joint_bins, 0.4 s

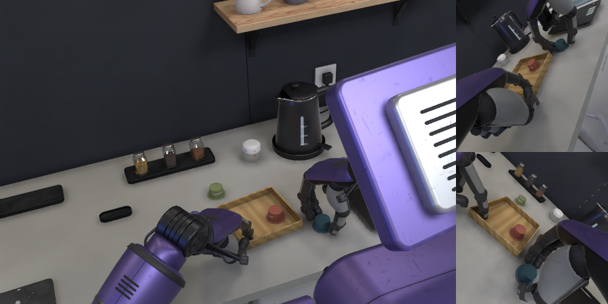R joints 91 31 -89 125 48 -83 81, 655 -44 28, 4 2 -100, 96 27 4, 52, tips 26 42 217, 42 121 220, 11 121 219, -17 71 115, -37 68 104. L joints 39 51 -31 136 55 -79 23, 608 255 8, 7 -5 -100, -80 59 -9, 0, tips 57 -137 165, 51 -192 212, 9 -70 112, -18 -66 102, -39 -66 96. Torso joints 406. Camera -354 505 1069, 79 -23 -57, -32 -94 -7

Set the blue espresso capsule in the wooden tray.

128 128 128 128 128 128 128 61 128 131 128 128 121 128 128 122 128 128 128 128 128 128 128 128 128 128 128 128 128 128 0 128 128 128 128 128 128 128 128 128 128 128 128 128 128 128 128
